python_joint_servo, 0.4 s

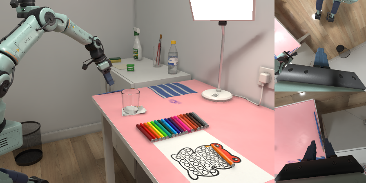R joints -20 44 -39 72 -7 42 43, 523 -291 64, 25 -24 -94, 70 71 1, 30. L joints -49 20 -3 75 -20 93 45, 296 -27 333, 0 0 -100, 0 100 0, 0. Torso joints 243. Camera -572 -891 425, 88 36 -32, 37 -93 -3
right.servo_j([-0.356, 0.768, -0.677, 1.252, -0.123, 0.738, 0.747])
right.gripper.move(0.030)
left.servo_j([-0.849, 0.352, -0.045, 1.301, -0.349, 1.620, 0.781])
left.gripper.move(0.000)
torso.move(0.243)

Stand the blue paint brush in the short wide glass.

right.servo_j([-0.300, 0.843, -0.652, 1.245, -0.099, 0.661, 0.749])
